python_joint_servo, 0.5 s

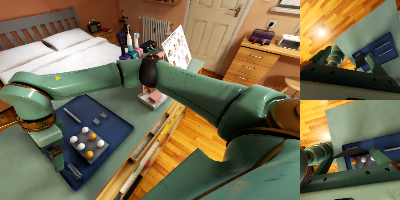R joints 85 3 -83 88 -118 91 -53, 400 121 198, -12 34 -93, 95 32 -1, 110. L joints 130 72 -96 112 -126 144 -134, 371 370 393, 1 0 -100, 87 -50 0, 110. Torso joints 381. Base. Head -36 47. Camera 116 -46 578, 55 -40 -73, -59 -81 0
right.servo_j([1.480, 0.061, -1.451, 1.527, -2.062, 1.595, -0.930])
right.gripper.move(0.110)
left.servo_j([2.265, 1.255, -1.676, 1.947, -2.207, 2.507, -2.333])
left.gripper.move(0.110)
torso.move(0.381)
base.move(0.000, 0.000, 0.000)
head.move(-0.627, 0.821)

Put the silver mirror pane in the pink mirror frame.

right.servo_j([1.478, 0.060, -1.451, 1.524, -2.062, 1.593, -0.932])
right.gripper.move(0.089)
